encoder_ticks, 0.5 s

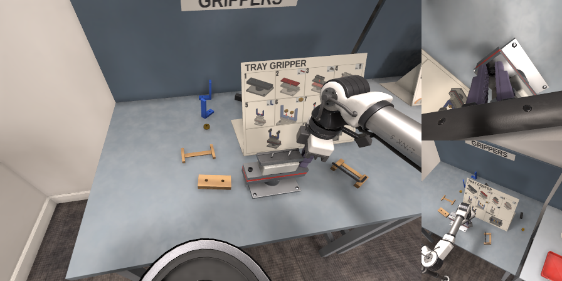R joints 102 105 -85 116 -74 88 125, 558 -294 84, 0 0 -100, -94 35 0, 12. Torso joints 586. Base. Camera 249 -5 527, 67 -5 -74, -7 -100 0
3213,3244,1079,3366,1201,3046,3465,12,586,0,0,2048

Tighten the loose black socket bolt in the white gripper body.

3213,3244,1079,3366,1201,3046,3465,27,586,0,0,2048
